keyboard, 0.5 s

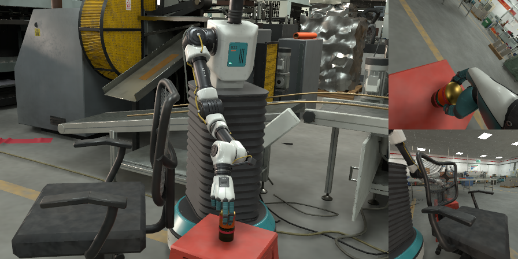R 125 622 1199, 0 100 0, 0 0 -100, 46, tips 15 14 124, 24 75 126, 6 74 125, -10 42 56, -22 42 51. Camera 1165, 1 26 97, 100 -3 0

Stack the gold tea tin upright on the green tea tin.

> f6 x18 middle 0 1 1 ring 0 1 -1
